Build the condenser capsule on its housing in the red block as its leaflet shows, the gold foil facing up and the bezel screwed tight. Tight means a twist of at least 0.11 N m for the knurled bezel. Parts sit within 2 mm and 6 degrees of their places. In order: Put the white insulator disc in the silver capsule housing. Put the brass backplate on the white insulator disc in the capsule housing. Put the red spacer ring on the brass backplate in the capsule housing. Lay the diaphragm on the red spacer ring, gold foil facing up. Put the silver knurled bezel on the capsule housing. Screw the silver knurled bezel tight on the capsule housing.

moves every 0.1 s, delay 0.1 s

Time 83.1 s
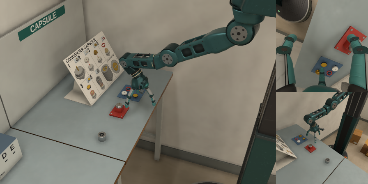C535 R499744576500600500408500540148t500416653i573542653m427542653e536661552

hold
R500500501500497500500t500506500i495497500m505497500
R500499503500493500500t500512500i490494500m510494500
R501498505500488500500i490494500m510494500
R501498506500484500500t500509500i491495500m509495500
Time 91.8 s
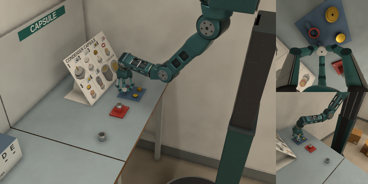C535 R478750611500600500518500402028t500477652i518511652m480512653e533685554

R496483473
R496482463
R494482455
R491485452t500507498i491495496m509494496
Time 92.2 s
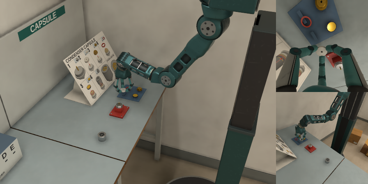C535 R476743599500600501518501402028t500477652i518511652m480512653e535688548

R491490451i490494495m511493495
R492495453t500508497
R494500460i490494495m511493495
R496503469m511493495
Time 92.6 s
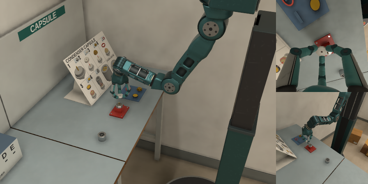C535 R473739579500600501518501402028t500477652i518510652m480511653e537691539

R498506482t500505498i494496497m507495496
R499507492i494496497m507495496
R500505498i494496497m507495496
Ri493496497m507495497
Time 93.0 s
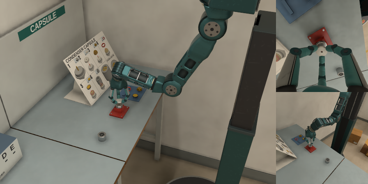C535 R472741572500600500518500402028t500477652i518511652m480511652e538692536

hold
hold
R499501501
R499503502
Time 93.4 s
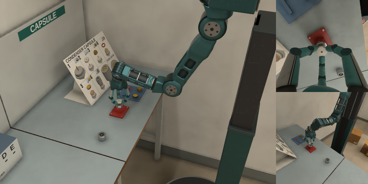C535 R472741572500600500518500402028t500477652i518511652m480512652e538692536

R499504501
R500504500
R500506500
R501508500
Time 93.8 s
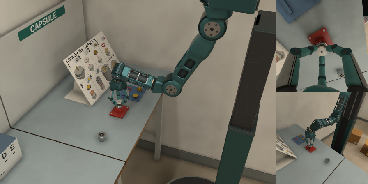C535 R472743572500600500518500402028t500477652i518511652m480512652e538692536

R500507500
R500505500
R500503500
R500503500
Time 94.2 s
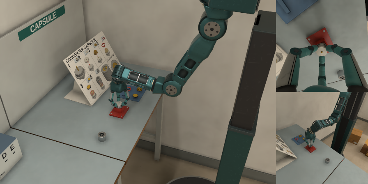C535 R472746572500600500518500402028t500477652i518511652m480512652e538692536

Ri494495497m507494497
Ri494495497m507494497
Ri494495497m507494497
Ri494495497m507494497
Rt500504498i495496498m505496498
Rt500501499i498499499m502499499
Rt500499500i501500500m499500500
Rt500499500i501501500m499501500
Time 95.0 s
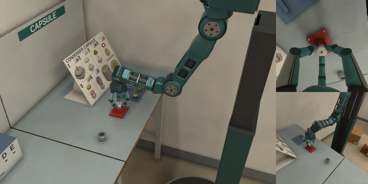C535 R472746572500600500518500402031t500476652i519511652m479512652e538692536

Rt500498500i502501500m498501500
Rt500498500i502501500m498501500
Rt500494500i506504500m495503500
Rt500494500i507504500m494503500
hold
Rt500497500i504502500
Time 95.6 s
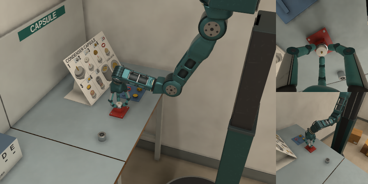C535 R472746572500600500518500402043t500470652i525515652m474515652e538692536

R500499500
R500493500
R501487502500501500500
R507485511500503500500
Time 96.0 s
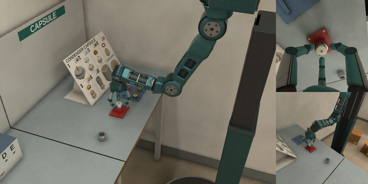C535 R472744572500600500518500402048t500468652i528516652m472516652e538692536

R513486522500505500500
R521491535500508500500
R525497545500510500500
R528502549500510500500
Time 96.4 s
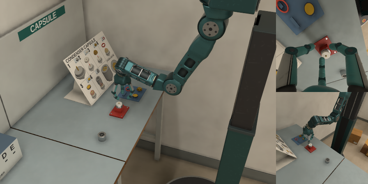C535 R478740583500600500509500400048t500468652i528516652m472516652e539692539

R527504548500510500500
R528506546500511499500
R528508545501511499500
R526511543501511500500
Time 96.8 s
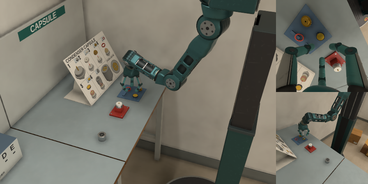C535 R490742604500600499494499400048t500468652i528516652m472516652e541691547

R522514540501511500500
R518516532501510500500
R513514524501510500500
R507511514501508500500
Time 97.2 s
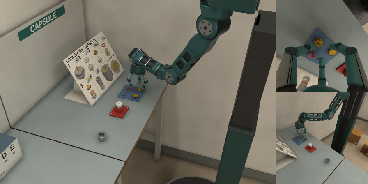C535 R499748619500600500479500402048t500467652i528516652m472516652e542689555

R503508506501506500500
R501504502
hold
R500500500
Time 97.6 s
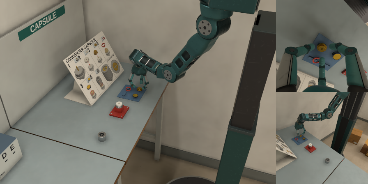C535 R500751622500600500471500404048t500467652i528516652m472516652e541687557

hold
hold
R500501500500496500500
R499501500500492500500
R499502500500488500500
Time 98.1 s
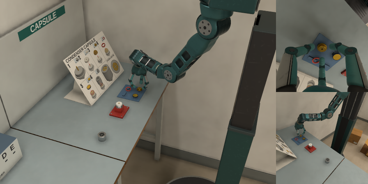C535 R500751622500600500475500403048t500467652i528516652m472516652e541687557

R500503500500485500500
R500506499500484500500
R500506499500484500500
R500505500500484500500
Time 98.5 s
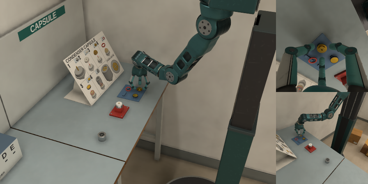C535 R500753622500600500496500400048t500467652i528516652m472516652e543689556

R500505501500484500500
R500505501500487500500
R500504500500491501500
R500503499500495501500
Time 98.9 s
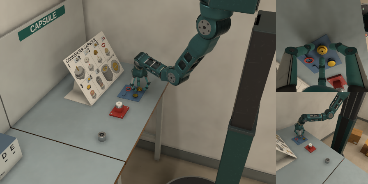C535 R500755622501600500517500401048t500467652i528516652m472516652e545690555

R500503500
hold
R500502500
hold
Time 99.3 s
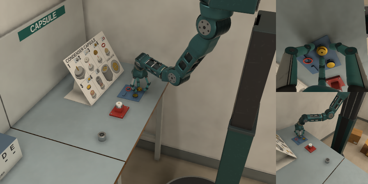C535 R500756622500600500520500402048t500467652i528516652m472516652e546690555

R500501499
hold
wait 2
Rt500504500i496498500m504497500
R500501500
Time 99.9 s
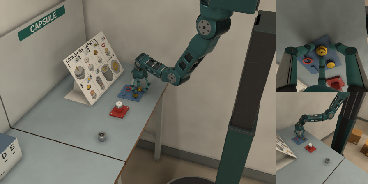C535 R500756622500600500520500402048t500468652i528516652m472516652e546690555

Ri496498500
Rt500504500i496498500m504497500
Rt500504500i496498500m504497500
Ri496498500m504497500
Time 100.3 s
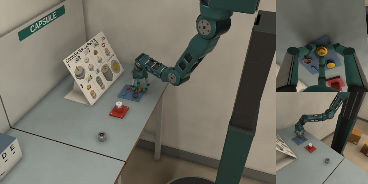C535 R500757622500600500520500402037t500473652i523513652m477513653e546690555

Rt500504500i496498500m504497500
Rt500504500i496498500m501500500
Rt500499500i499500500m501499499
Rt500502499i496497498m506497497
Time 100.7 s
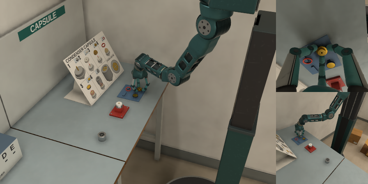C535 R500756622500600500520500402031t500476652i520512653m479512653e546690555

Rt500505498i492496496m510494496
Rt500504498i494497497m507496497
Rt500505498i494497497m507496497
Rm507496497
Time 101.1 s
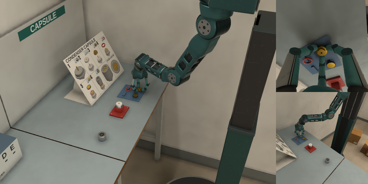C535 R499757622500600500520500402030t500476652i519511652m480511652e546690555

R501498500
R501496501
R500492501
R500488500
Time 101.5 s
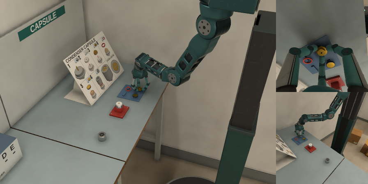C535 R500756622500600500520500402029t500476652i519511652m481511652e546690555

R500488500
R500489500t500506498i493496497m507495497
R500492500i492495497m509494497
R500496500t500507497i491495496m510494496
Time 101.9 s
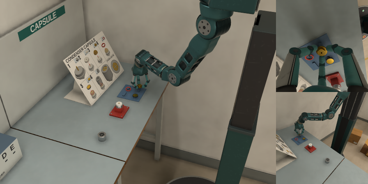C535 R500751622500600500520500402029t500476652i519511652m481511652e546690554

Rt500508497i491494496m510493495
hold
Ri491494496
R498497497i492496497m507496497
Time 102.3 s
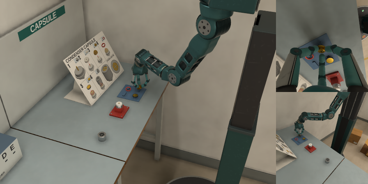C535 R500750622500600500520500402015t500482650i513508649m488507649e546690554

R495494491t500502500m503498499
R491490483t500502500m502499500
R486487475t500495504i506504505m493504505
R481486468500500501500t500498503i504502505m496503505
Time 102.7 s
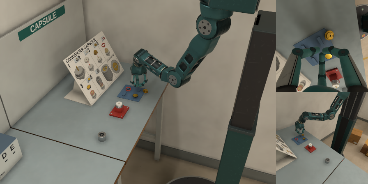C535 R497747617500600500520500402006t500485649i509505648m492505647e546691552

R478486462t500499503m497502504
R476488458499500501500t500504501i498499502m501499502
R476491457t500505500i496498500m503498500
R476494456499500501500t500505500i495497500m504498500
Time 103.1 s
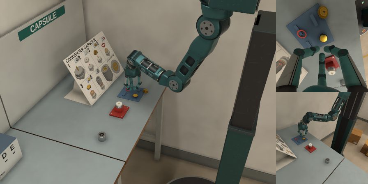C535 R488741601498600500520501402013t500484653i512507653m488507653e545693546

R476494456t500505500i495497500m505497500
R476495457t500505500i495497500
R477498460499500501500t500505500i495497500m505497500
R480501465t500505500
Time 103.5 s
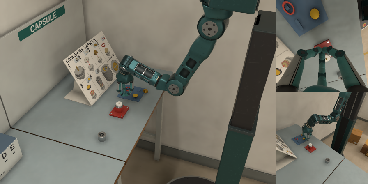C535 R478739582497600500520501402002t500490653i507504653m492505653e543693539

R484504473500500501500t500502499i497498498m503498498
R489506482500500501500t500506497i491495495m508495495
R495507492t500509495i487493492m512493493
R498505498t500511495i486492491m514492492
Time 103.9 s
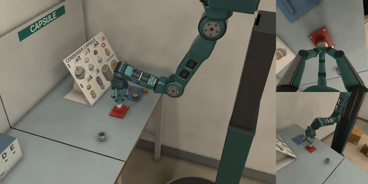C535 R472741572496600500520501402000t500492653i506504653m493504653e540693536

hold
R500501500
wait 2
Rt500505497i490494494m509495494
Rt500487504i509505503m491505503
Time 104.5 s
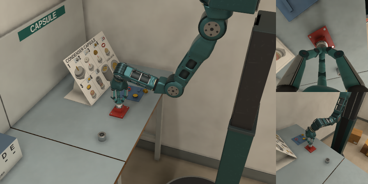C535 R472742572496600500520501402000t500493653i506503653m494504653e540693536

Rt500456507i536521507m464521507
Rt500435503i553531504m450529504
Rt500442498i554531499m446531499
Rt500466494m464521494
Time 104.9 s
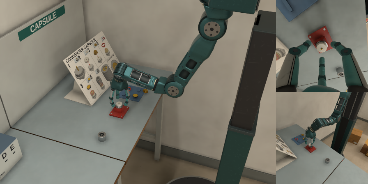C535 R472742572496600500520501402086t500443660i543525660m459524660e540693536

Rt500483495i522513493m476514493
Rt500491497
Rt500494498
Rt500499499i502501498m499501499
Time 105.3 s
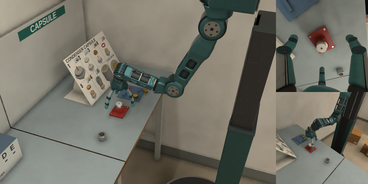C535 R472742572496600500520501402148t500417653i571541654m428542653e540693536

R501497501t500516499i495497499m505497499
R502492502i490494500m510494500
R507492508500503501500t500512500i490494500m510494500
R514494516499507502500t500505500i490494500m510494500
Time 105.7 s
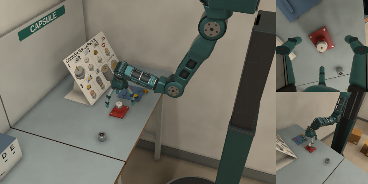C535 R472740572495600500519501402130t500431653i565538653m435538653e540693536

R521498524499512503500t500503500i491495500m510494500
R524501529499516504500t500503500i490494500m510494500
R527503531499518504500t500504500i490494500m510494500
R528503532499518504500t500506500i490494500m510494500
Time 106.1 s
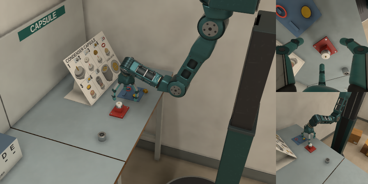C535 R481740583490600499500500400110t500435653i554531653m446531652e545694538

R528504532499518504500t500507500i490494500m510494500
R527505531499519504500t500508500i490494500m510494500
R526506531499519504500t500508500i490494497m510494497
R526508531499518504500t500508500i490494492m510494492
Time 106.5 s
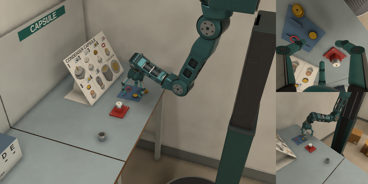C535 R492742596484599501473496404086t500443653i542524653m458524652e549695541

R526510530499518504500t500508499i490494487m510494488
R527511529499519504500t500510498i490494487m511494487
R526512528500519504500t500512492i496498493m504498493
R523514526500518504500t500511490i496498495m503498495
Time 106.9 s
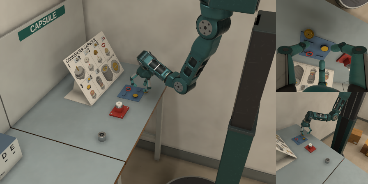C535 R503746609478597504449492415058t500454651i529517639m471517639e552695544

R518515521499518504500t500512487i497498498m502499498
R513514515499518504500t500510493i500500499m501500500
R508512509499515503500t500503500i496498498m504498498
R504508505500511502500t500497502i499499500m501499500
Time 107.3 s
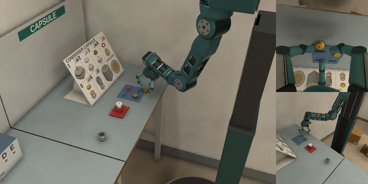C535 R510752618474596509429487431046t500469639i527515637m473516637e553694548

R501504502500507501500t500500497
Rt500503495
Rt500502497i498499499m502499499
Rt500499500i501500500m501500500
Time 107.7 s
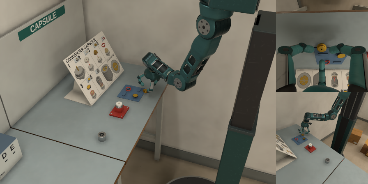C535 R511754619473596511424485437043t500469637i525515637m474515637e553694549

Rt500499500i499500500
R499503500t500502499i497498499m503498499
R498507501t500505497i494497497m506497497
R497511501t500499499i501501500m499501500
R497513501t500501500
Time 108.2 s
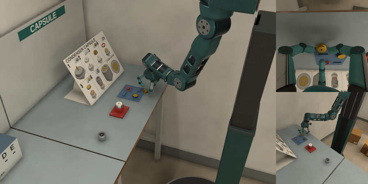C535 R510755619473596511424486437038t500470636i522513635m477513635e553694549

R497512502501500500500
R497509502t500501501
R497506501
R498504501
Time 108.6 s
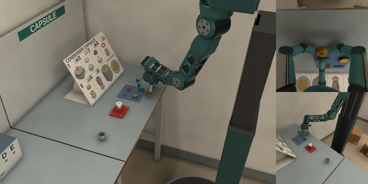C535 R509760619473596511424486437042t500471636i525514636m475515636e552693550

R499502501
hold
hold
R501501500t500502499m501500500
Rt500506499i496498500m504498500
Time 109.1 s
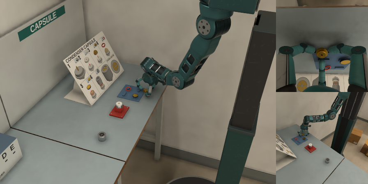C535 R508761620473596511424486437042t500470637i525515636m475515636e551693551

R500501500t500506500
Rm504498500
Rt500503500i496498500m504498500
R500500500t500502500i496498500m504498500
